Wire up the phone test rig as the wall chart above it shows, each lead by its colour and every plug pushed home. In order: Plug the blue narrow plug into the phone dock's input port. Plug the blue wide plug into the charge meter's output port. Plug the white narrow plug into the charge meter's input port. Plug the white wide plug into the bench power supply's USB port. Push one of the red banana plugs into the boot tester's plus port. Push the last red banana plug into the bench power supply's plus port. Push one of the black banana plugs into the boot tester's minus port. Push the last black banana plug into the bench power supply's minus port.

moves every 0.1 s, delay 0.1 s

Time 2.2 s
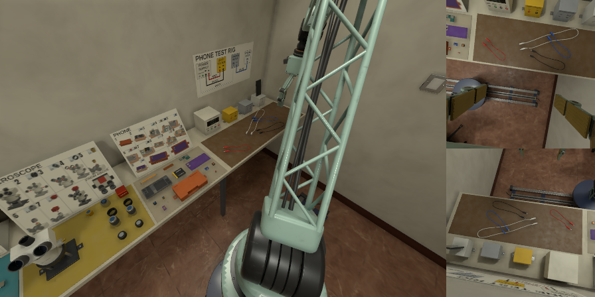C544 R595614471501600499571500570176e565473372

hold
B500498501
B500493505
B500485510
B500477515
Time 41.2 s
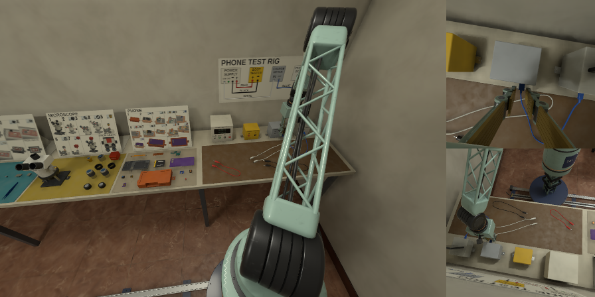C544 R612688492500600503598499518028e584521408

R472492467499472500500
R463497466498466500500
R459500469498465500500
R460501472498465500500
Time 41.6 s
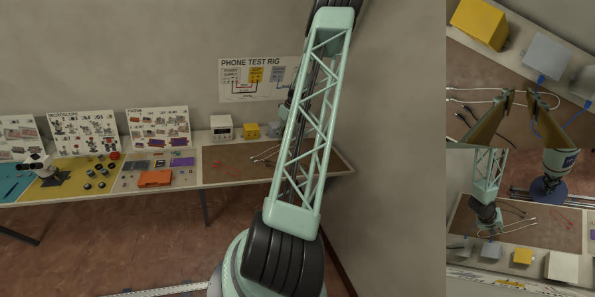C544 R599684476500600503581498559032e576507401

R460501472497464500500
R459501472497463500500
R459501472498464500500
R460501474498466500500
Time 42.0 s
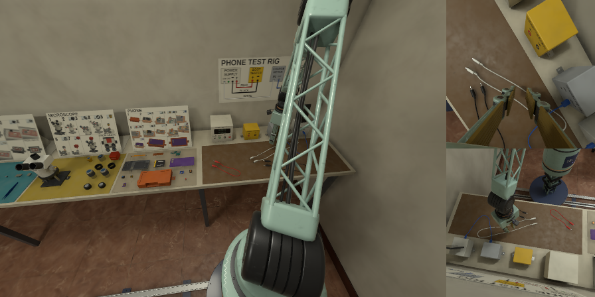C544 R585685465500600502546498589032e569502400

R458501473498465500500
R455503473498464500500
R457506473498465500500
R462509474498467501500
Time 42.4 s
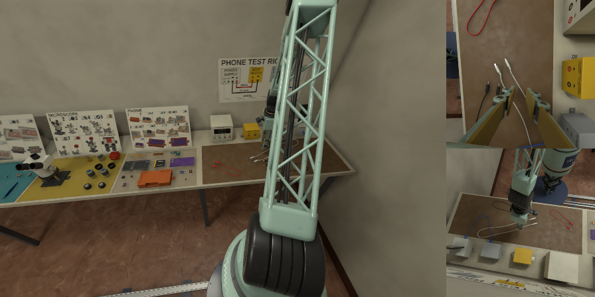C544 R565686451502600502488498599032e554495398

R469513478498472501500
R476514483499478501500
R483514488499485501500
R489510492499490501500
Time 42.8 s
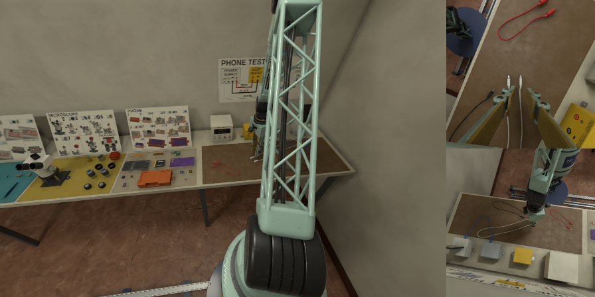C544 R554690443502600502454499589032e549496399

R495505497
R498502499
R500500499500500501500
R500500500
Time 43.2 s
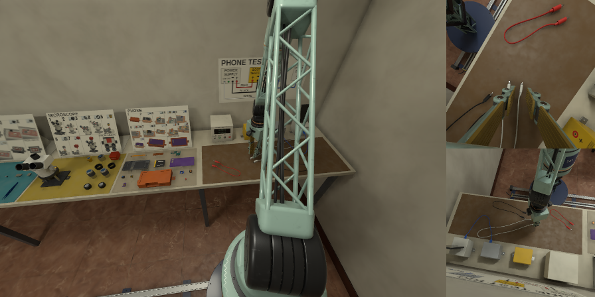C544 R551693440501600501446500584032e547497400

hold
R500500501499500500483
R496503510498500499500
R492506522497500498500
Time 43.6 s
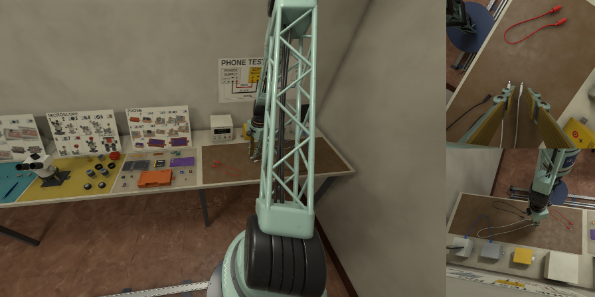C544 R551693441501600500446500584032e546498401

R492510521496500498500
R495512512496500498500
R497513504497500497500
R498513502497500497500
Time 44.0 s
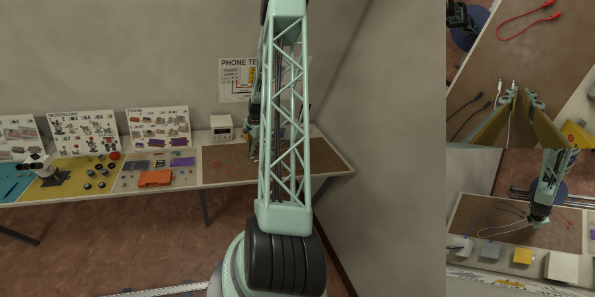C544 R548697448503600495446506584015e543504406

R502509497497500497500
R505503493496500497500
R505500490493499495500
R505500489488498492500
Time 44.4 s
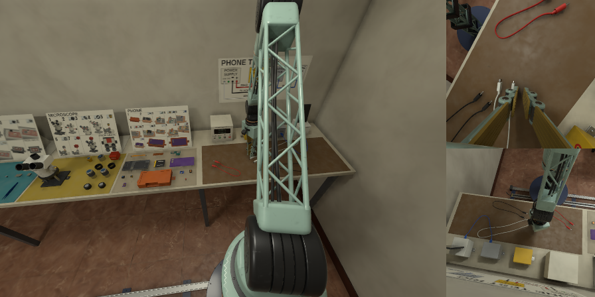C544 R548700447507599490446513583015e541508409

R505500489488495492500
R506500488491493493500
R505500489495493496500
R502501491498494498500
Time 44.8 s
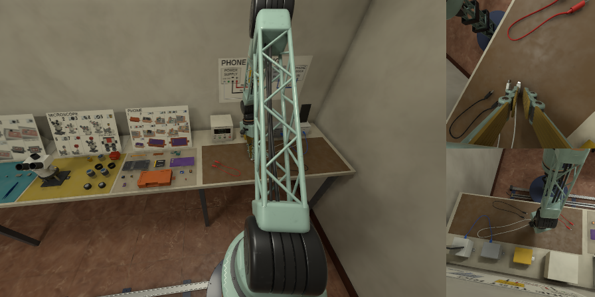C544 R551700441519595476443530576015e536513412

R502501493504496502500
R501502496509498507500
R502501497508500507500
hold
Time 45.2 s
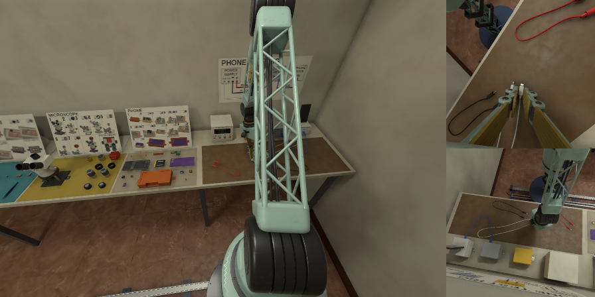C544 R552701439515598484437522575015e539508409

R500501500501500501500
hold
hold
R500500500500500500496
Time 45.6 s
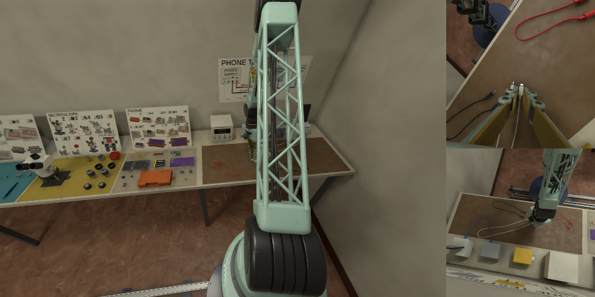C544 R552701439513598486437519575015e540508409

hold
hold
R499501502503502502500
R498502504508504506500
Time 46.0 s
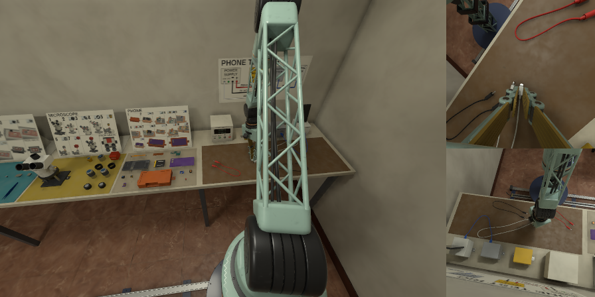C544 R552701439513598486437519575013e540508409

R499503504511505508500
R500503502511504509500
R501502502508502506500
hold
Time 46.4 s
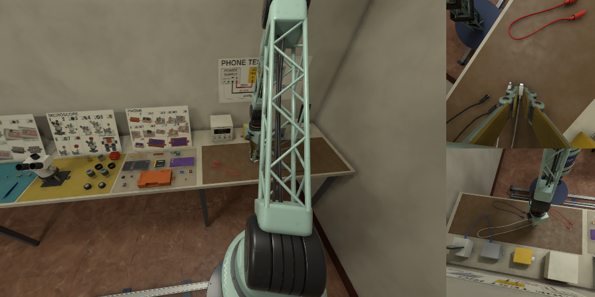C544 R551702440503600498440504580013e547505406

hold
R500501501
R500501501500500500494
R500501501500500500494
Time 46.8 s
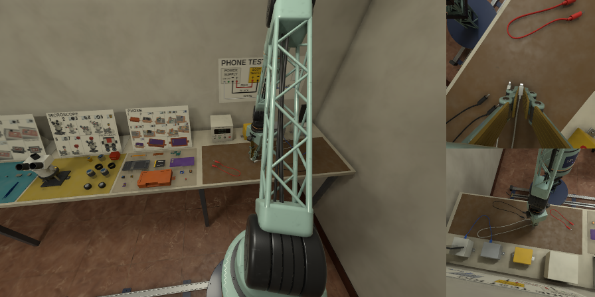C544 R552702440501600501441500581013e548504406

R500501501500500500494
hold
hold
hold
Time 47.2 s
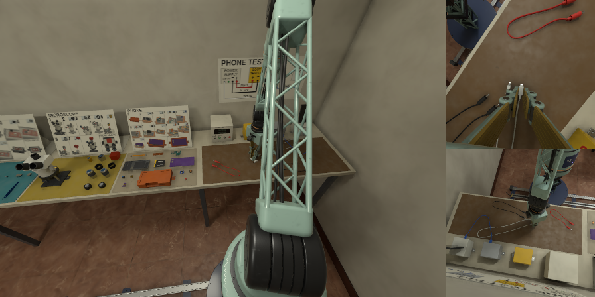C544 R552702440501600501441500581012e548504406

hold
R501498501501501500500
R501494501501502500500
R504487503500505500500
R507481506499510500500
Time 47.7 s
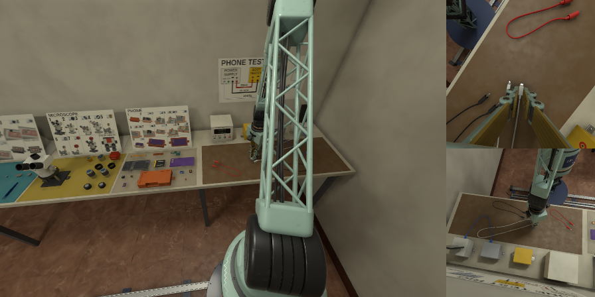C544 R552700440501600502443499582012e548503405

R514478510499517500500
R520479514500523500500
R525483518500528500500
R528485522500532500500
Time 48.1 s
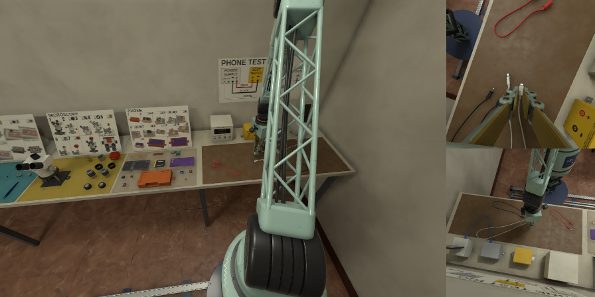C544 R558691445501600501467500595012e552498400

R530489524500535500500
R532493525500536499500
R532497525501537499500
R531500524501537499500
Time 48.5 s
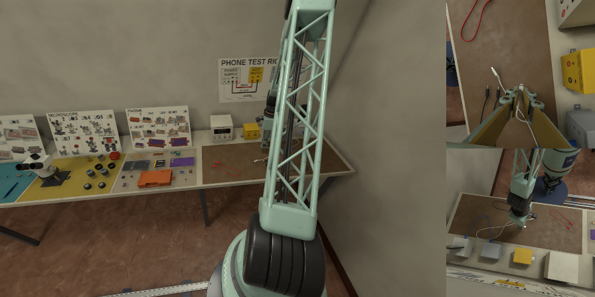C544 R571687456500600499519501598012e559499400

R532502523501538499500
R534503523501538499500
R535503524501537498500
R535504525501537498500
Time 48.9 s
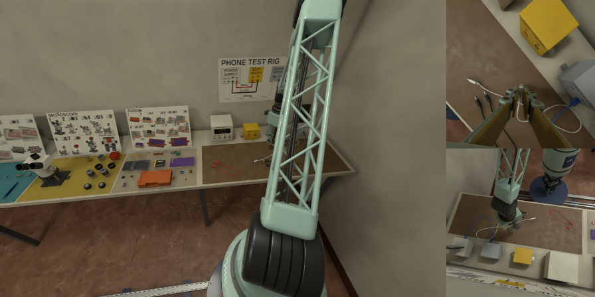C544 R585687467500600498569501573012e568505402

R533503525501536499500
R530502524501533499500
R524502525501527499500
R516505525501520498500
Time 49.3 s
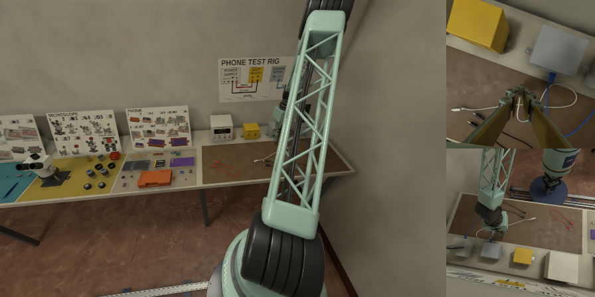C544 R598688478499600498596502530012e576512406

R509508524502512498500
R502509521502505498500
R500507517502501499500
R499504511
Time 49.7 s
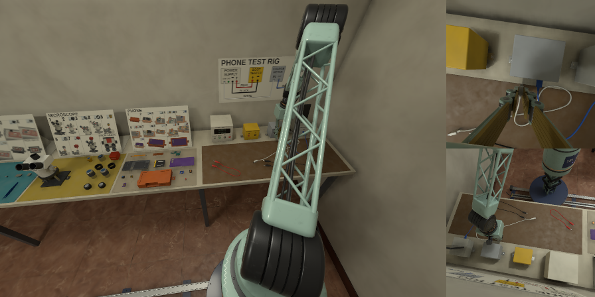C544 R601691488500600498599500514012e577520410

R499502505
hold
hold
hold
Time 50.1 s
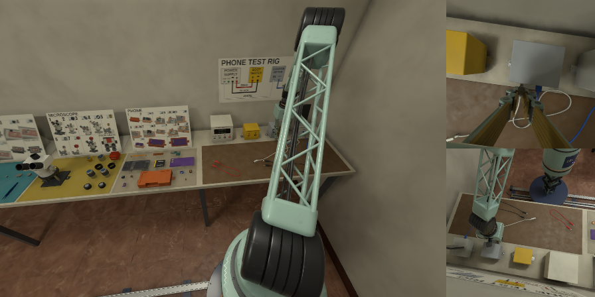C544 R601692490500600499599500514012e577522411

R499500501
R498500503
R498500505
R499500505
